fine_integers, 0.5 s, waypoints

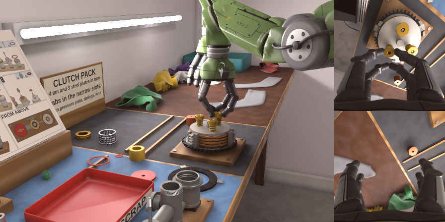R 416 -337 141, 0 0 -100, 63 78 0, 126, tips 18 -74 147, 18 74 146, -18 74 146, -18 -74 147. L 359 -96 105, 0 0 -100, 95 33 -1, 18, tips 18 16 146, 18 -17 146, -18 -6 142, -18 6 142. Base. Camera 247 833 391, 25 -92 -29, -96 -26 -1
41565,-33669,14079,10469,29614,16,12610,1796,-7449,14688,1842,7419,14634,-1842,7378,14644,-1842,-7399,14671,35895,-9633,10456,-18229,-25564,89,1759,1827,1623,14629,1842,-1736,14586,-1842,-580,14216,-1842,589,14217,0,0,0

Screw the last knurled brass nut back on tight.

41558,-33631,14131,10456,29603,72,12610,1803,-7439,14692,1842,7411,14640,-1842,7313,14700,-1842,-7380,14690,33984,-9196,10475,-29183,-11481,33,259,1827,-77,13929,1842,405,13644,-1842,620,13716,-1842,-611,13717,25,2,1
